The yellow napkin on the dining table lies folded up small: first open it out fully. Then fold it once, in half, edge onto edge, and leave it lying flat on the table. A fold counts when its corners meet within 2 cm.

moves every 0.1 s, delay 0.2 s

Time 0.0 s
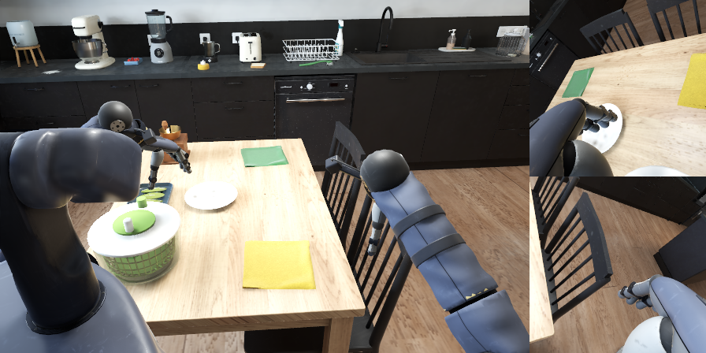C529 R563611391500600500567500574096t515488623i521606624m504606625r487607622l472604602e570597303 L437612458500600500433500426096t515512623i521394624m504394625r487393622l472396602e359612425

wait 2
Li501500500r500511501l500502501
Li502500500m501500500r500542494l502524507
Li502500500m502500500r502564467l506554496
Lr503551448l507561468
Ll504538454
Lr501504479l502512463
Ll500500483
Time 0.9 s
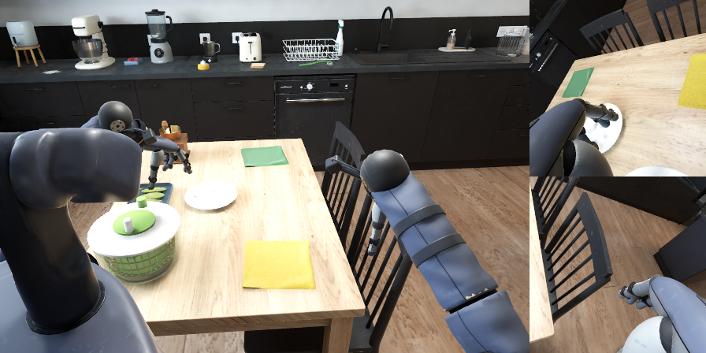C529 R563611391500600500567500574096t515488623i521606624m504606625r487607622l472604602e570597303 L437612458500600500433500426096t515512623i523394624m506394625r489457591l477450598e359612425

Lr500500495l501500494
hold
Ri501500500r500489501l500498501
Ri502500500m501500500r500458494l502476507
Rm502500500r502437467l506446496
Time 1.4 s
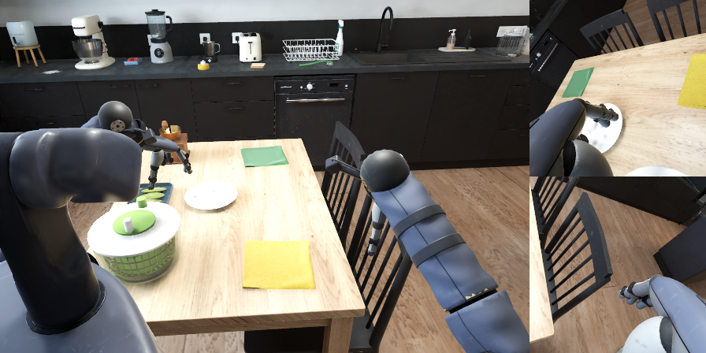C529 R563611391500600500567500574096t515488623i521606624m504606625r487607622l472604602e570597303 L437612458500600500433500426096t515512623i523394624m506394625r490460567l479461560e359612425

Rm502500500r503449447l507439468
Ri501500500r502476456l505461455
Rr501496479l501489465
Rl500501483
Rr500500498 Lt500499500i501502501m500501500
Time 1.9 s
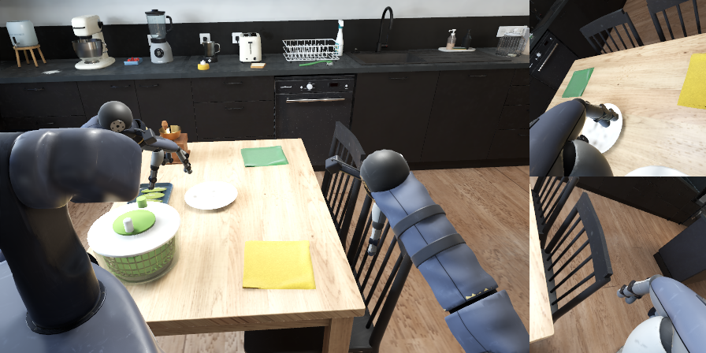C529 R563611391500600500567500574096t515488623i523605624m506606625r490540574l479538577e570597303 L437612458500600500433500426096t515512623i523394624m506394625r490460567l479461559e359612425

Rr500501496l501500497 L509501504t500491501i501512501m500509500
L522503511500501500500t500488501i500514501m500512500
Rr500500498 L532504516t500486501i500512500m500512500
Rr500500499 L535505517500501500500t500489500i500510499m500512500
L526503512t500489500i500511500m500512500
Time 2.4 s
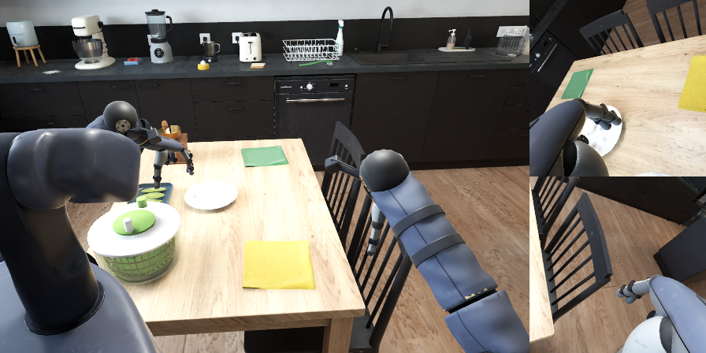C529 R562611391500600500567500574096t515488623i524605624m506606625r490540568l479539560e570597303 L440612459500600500433500426092t515507624i524403626m506399625r490460567l479461559e363613428

L511501505t500487500i500512500m500512500
Lt500487500i500513500m500512500
R499499499 L499500499t500489500i500512500m500512500
Lt500491500i500505500m500511500
Lt500498500i500504500m500505500
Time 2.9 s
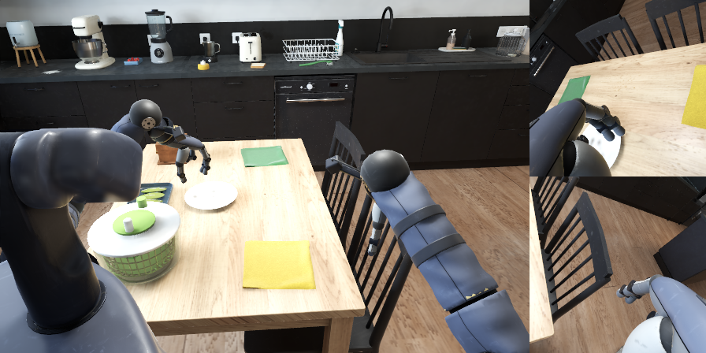C529 R563611391500600500567500574096t515488623i524605624m506606625r490540566l479539560e570597303 L452614465500600500432500427054t515488624i524421625m506418625r490460567l479461559e375617433

Lt500497500m500503500
Lt500500499i500501500
L500500500t500492499i500504500m500505499r500499498l500499499
L503501500500501500500t500498500i500501500m500501500r500499499l500499500
L507502500t500493499i499504499m500503499r500499498l500500499
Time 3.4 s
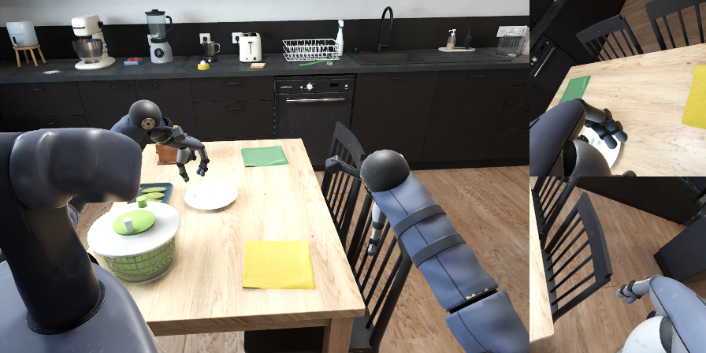C529 R563611391500600500567500574096t515488623i524605624m506606625r490540566l479539560e570597303 L452614465500600500432500427033t515478624i524431625m506430625r490460567l479461559e375617433

L511504499t500502500i500498500m501498500r500500501l500500501e503498502
L514505499500500499500e502495502
L518507499500501498500t500503501e502495502
L522509498e505496503
L524511498499501499500e506495504
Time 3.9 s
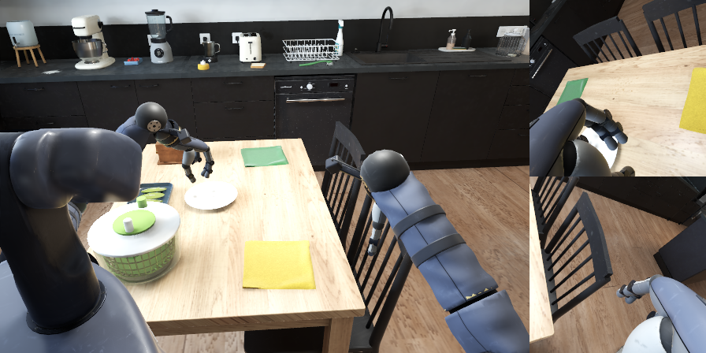C529 R563611391500600500567500574096t515488623i524605624m506606625r490540566l479539560e570597303 L455615465500600500431500427026t515473624i523432625m506432625r490460565l479461559e377616434

L526513497499502499500e509491505
L528515496500502498500e507492504
L529516495e507492504
L528518495500501499500e509489505
L527520496500501499500e510487505
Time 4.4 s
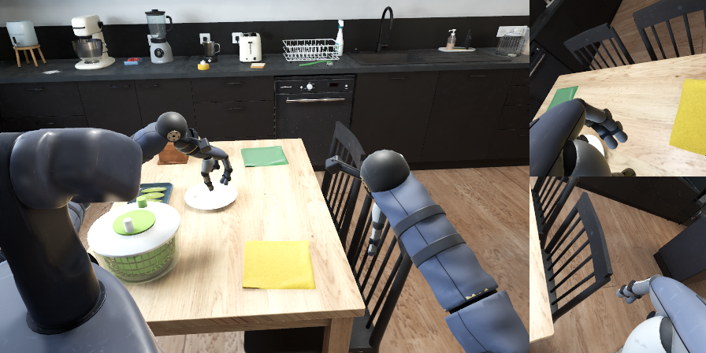C529 R563611391500600500567500574096t515488623i524605624m506606625r490540566l479539560e570597303 L468621464502600499429501429030t515476624i524431625m507431625r490460566l479461560e381612436

L525521496500501499500e508488504
L522522496e509487504
L519523497e506487503
L516524498e507485503
L513524500e505485502
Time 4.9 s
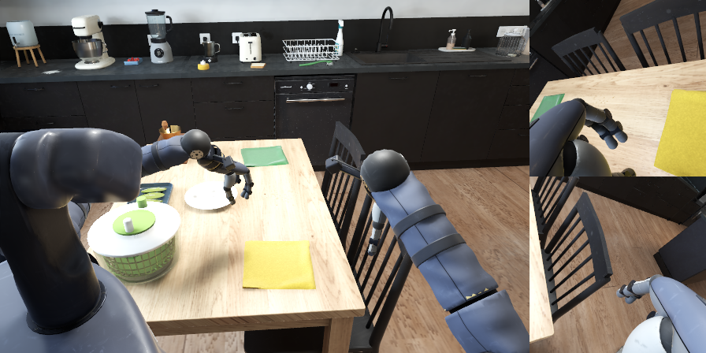C529 R563611391500600500567500574096t515488623i524605624m506606625r490540566l479539560e570597303 L484633462503600499428502431030t515476624i524431625m507431625r490460566l479461560e386606439

L509524502501500500500e506485502
L506522502501500500500e505484502
Re500502502 L502521503501499501500e504487501
L500519505e503488500
L498518506501499500500e502488500
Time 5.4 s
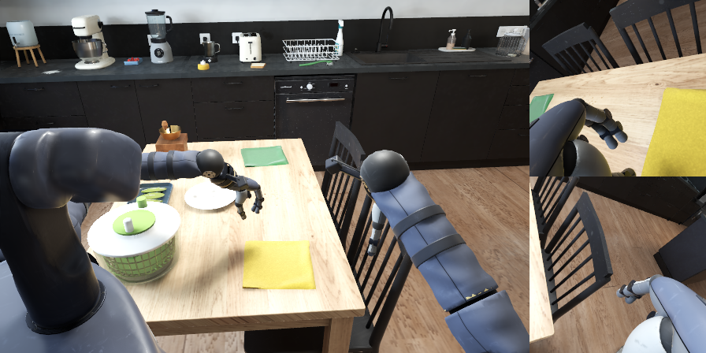C529 R563612391500600500567500574096t515488623i524605624m506606625r490540566l479539560e570597303 L490646462503600500428502431030t515476624i524431625m507431625r490460566l479461560e390598440

L496516506501499500500e503489500
L495513506500499501500e503490500
L495511505500499501500e502492500
L496508505e502494500
L496506504501499500500e500493499
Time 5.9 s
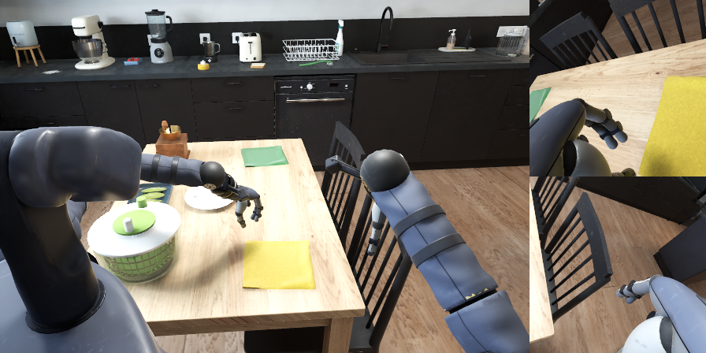C529 R563611391500600500567500574096t515488623i524605624m506606625r490540566l479539560e570597303 L489655465502600501429502429030t515476624i524431625m507431625r490460566l479461560e391592440

L497504502
hold
hold
hold
hold
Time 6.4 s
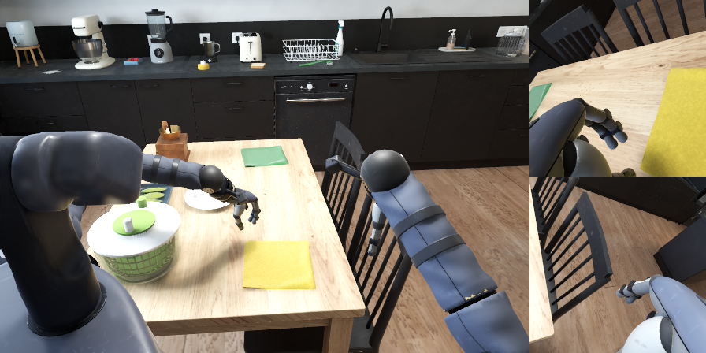C529 R563611391500600500567500574096t515488623i524605624m506606625r490540566l479539560e570598304 L487658467502600501430502428030t515476624i524431625m507431625r490460566l479461560e391589440

hold
L508514495500502500500
L516527490500504501500
L515530490
L510525494500502500500
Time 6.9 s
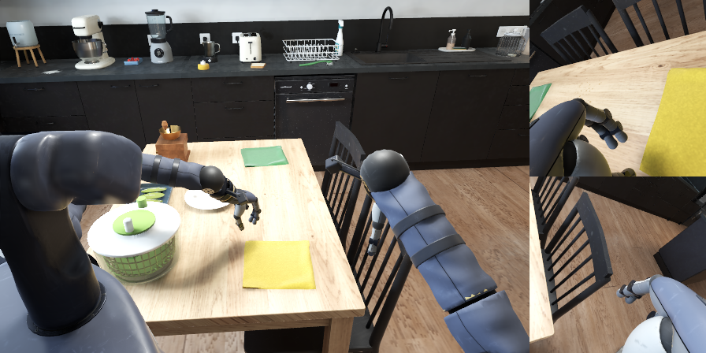C529 R563611391500600500567500574096t515488623i524605624m506606625r490540566l479539560e570598304 L488660466502600501430502429030t515476624i524431625m507431625r490460566l479461560e393590440

L506521496
L503517498
L502512498e505504501
L501510498e504502501
hold
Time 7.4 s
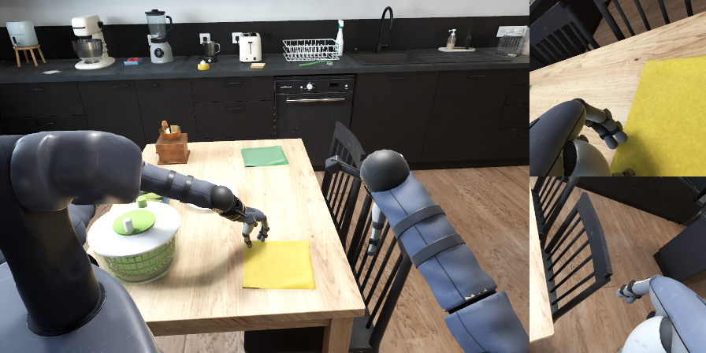C529 R563611391500600500567500574096t515488623i524605624m506606625r490540566l479539560e570597304 L493672463501600501427501432030t515476624i524431625m507431625r490460566l479461560e400596442

hold
hold
hold
L500502500
L500503500t500501500
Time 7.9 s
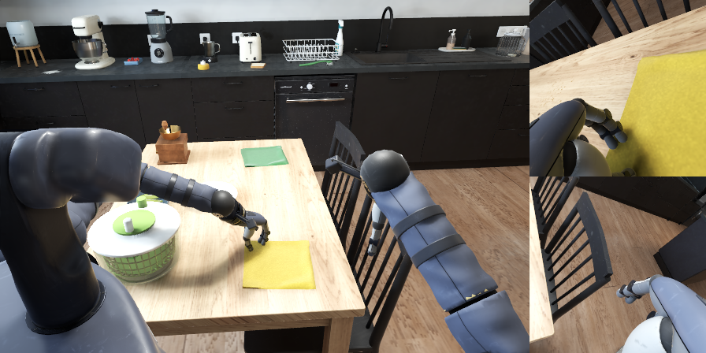C529 R563611391500600500567500574096t515488623i524605624m506606625r490540566l479539560e570597303 L494675463501600501427501432030t515475624i524431625m507431625r490460566l479461560e401597442

hold
hold
L500501501m499500501
L500500501
L500499500
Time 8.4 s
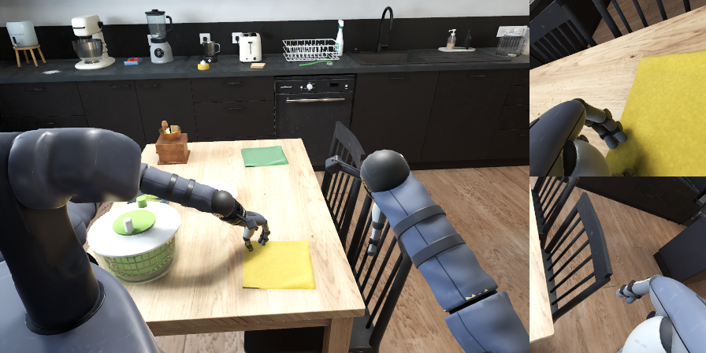C529 R563611391500600500567500574096t515488623i524605624m506606625r490540566l479539560e570597303 L494676463501600501427502432030t515475624i524431625m507431625r490460566l479461560e401597442

hold
hold
hold
Lt500495500i500505500m500506500
hold
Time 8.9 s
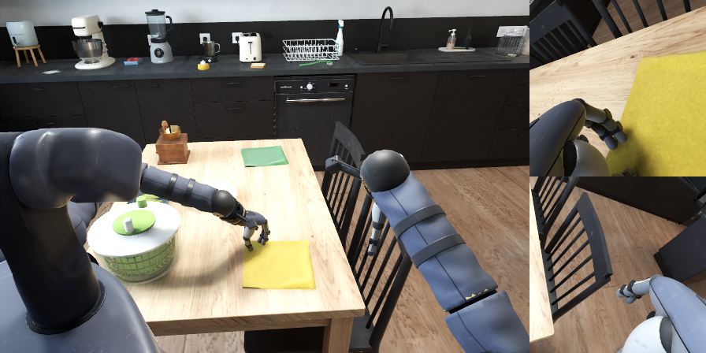C529 R563611391500600500567500574096t515488623i524605624m506606625r490540566l479539560e570597303 L494675463501600501427501432030t515476624i524431625m506431626r490460566l479461560e401597442

Li500505500m500506499
Lt500496500i500505500m500506499
Lt500496500i500505500m500506500
Lt500496500i500505500
L500500500t500496500i500505500m500505500
